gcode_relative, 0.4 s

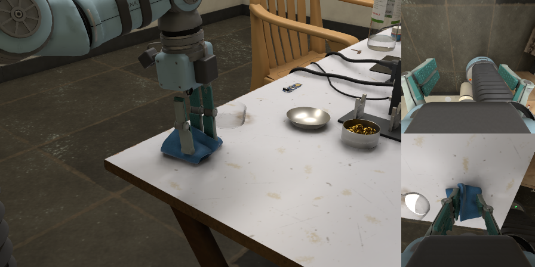R 409 -385 34, 6 -10 -99, -99 -13 -5, 34. L 552 212 250, 0 0 -100, 0 -100 0, 120. Camera -106 -857 395, 66 59 -45, 67 -74 0

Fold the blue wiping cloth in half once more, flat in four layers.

T1 G91 G1 X-8.2 Y-0.9 Z-1.3 A-0.1 B0.9 C0.1 S15.9
